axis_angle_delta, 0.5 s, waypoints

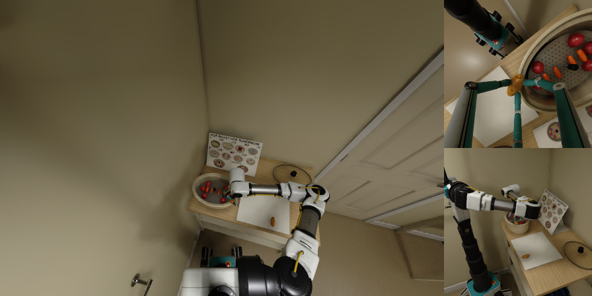R 416 -78 168, -5 1 -100, 99 15 -5, 28, tips 0 -23 198, 17 9 198, -17 9 198. Base. Camera 50 -9 1195, 61 0 -79, 0 -100 0

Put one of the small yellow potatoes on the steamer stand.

position: 4.0 11.0 -2.0; rotation: -0.05 0.04 -1.00 22.5; gripper: 1.3; thumb: 0.0 0.7 -0.1; index: -0.4 -0.6 -0.1; middle: 0.3 -0.5 -0.1
base: 0.0 0.0 0.0
